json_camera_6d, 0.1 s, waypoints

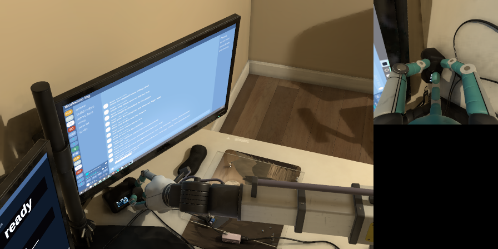R -126 183 1235, -59 7 80, 14 99 2, 27, tips 0 -22 146, 18 10 147, -19 11 147. Camera 943, -4 -78 -62
{"arm": {"position": [-0.126, 0.183, 1.235], "rotation": [0.793, -0.128, 0.596, 0.145, 0.989, 0.021], "gripper": 0.027, "thumb": [0.000, -0.022, 0.146], "index": [0.018, 0.010, 0.147], "middle": [-0.019, 0.011, 0.147]}}

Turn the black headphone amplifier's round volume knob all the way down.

{"arm": {"position": [-0.126, 0.183, 1.236], "rotation": [0.735, -0.365, 0.572, 0.332, 0.929, 0.166], "gripper": 0.009, "thumb": [0.000, -0.020, 0.145], "index": [0.014, 0.008, 0.145], "middle": [-0.016, 0.009, 0.144]}}
